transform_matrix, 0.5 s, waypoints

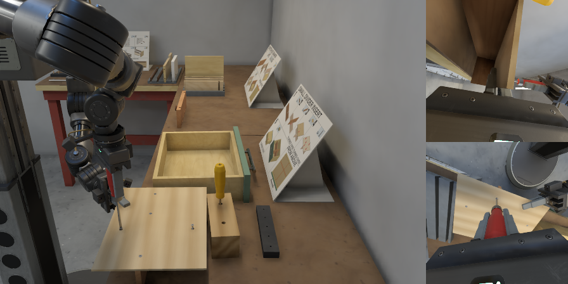R 318 -275 1009, 0 -1 -100, -57 82 -1, 27. L 303 -172 887, 68 -73 0, 0 0 100, 5. Base. Camera 560 -994 1469, -1 91 -42, 100 2 0
right matrix: -0.823 -0.568 0.000 0.318 -0.568 0.823 -0.008 -0.275 0.005 -0.007 -1.000 1.009; gripper: 0.027
left matrix: 0.734 0.001 0.679 0.303 0.679 0.001 -0.734 -0.172 -0.001 1.000 0.000 0.887; gripper: 0.005
base: 0.000 0.000 0.000

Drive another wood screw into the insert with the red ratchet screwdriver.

right matrix: 0.274 -0.962 -0.003 0.317 -0.962 -0.274 0.003 -0.274 -0.003 0.002 -1.000 1.003; gripper: 0.000
left matrix: 0.734 0.002 0.679 0.303 0.679 0.000 -0.734 -0.172 -0.001 1.000 -0.001 0.886; gripper: 0.000
